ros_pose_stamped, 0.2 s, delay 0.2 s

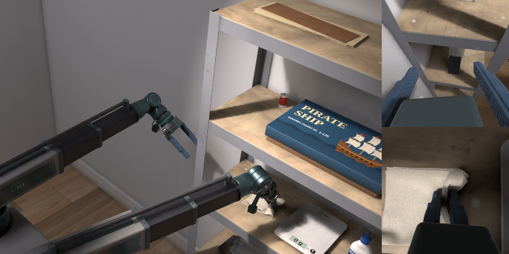R 839 -336 814, 56 0 -83, 1 -100 0, 11. L 808 28 868, 21 -77 -60, -97 -26 0, 80. Camera -325 -895 1993, 63 52 -57, 67 -74 7
right_pose: {position: {x: 0.8385, y: -0.3360, z: 0.8143}, orientation: {x: 0.957, y: 0.004, z: 0.291, w: 0.000}}
right_gripper: {position: 0.0111}
left_pose: {position: {x: 0.8076, y: 0.0282, z: 0.8683}, orientation: {x: 0.711, y: -0.544, z: 0.353, w: 0.271}}
left_gripper: {position: 0.0798}

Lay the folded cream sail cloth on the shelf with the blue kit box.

right_pose: {position: {x: 0.8397, y: -0.3377, z: 0.8135}, orientation: {x: 0.957, y: 0.004, z: 0.290, w: 0.000}}
right_gripper: {position: 0.0044}
left_pose: {position: {x: 0.8078, y: 0.0279, z: 0.8677}, orientation: {x: 0.711, y: -0.544, z: 0.353, w: 0.271}}
